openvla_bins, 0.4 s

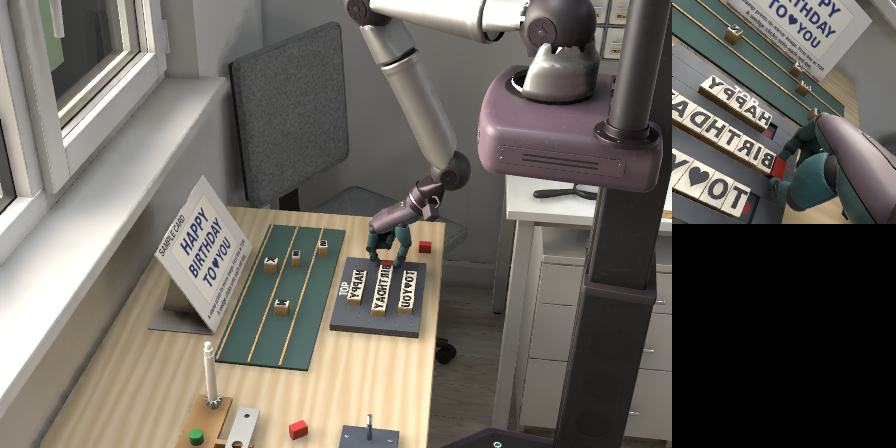R 103 75 1750, 0 86 51, -98 -9 15, 11, tips 14 28 124, 15 66 125, 7 43 69, -10 41 62, -21 40 56. Base. Camera 986, 0 -86 -51

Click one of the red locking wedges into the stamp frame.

128 127 128 128 128 128 45 127 122 128 128 134 129 128 128 128 128 128 128 128 128 128 128 128 128
